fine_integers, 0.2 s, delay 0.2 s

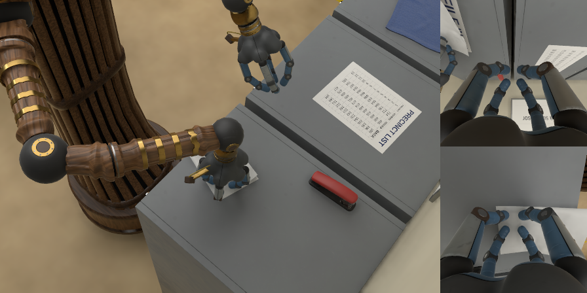R 722 -119 19, 1 0 -100, -47 88 0, 35, tips 0 -27 180, 28 0 179, 0 27 179, -27 0 179. L 671 159 171, 56 0 -83, -59 71 -39, 28, tips 0 24 179, 24 0 179, 0 -24 179, -24 0 179. Camera 1063 -601 1362, -28 37 -89, 76 65 4
72175,-11872,1877,-7682,30416,-46,3531,0,-2749,17952,2787,-7,17898,-13,2742,17894,-2665,-26,17883,67142,15935,17079,-9905,23794,-2991,2842,0,2393,17904,2407,15,17917,-1,-2409,17851,-2352,-31,17913

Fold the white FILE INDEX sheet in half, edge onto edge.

71621,-11035,1358,-12054,28979,23,3654,0,-2865,17951,2687,-25,17898,48,2732,17891,-2693,-22,17895,67211,15940,17039,-9907,23792,-3000,2841,0,2436,17890,2400,20,17920,-19,-2449,17930,-2346,-27,17917
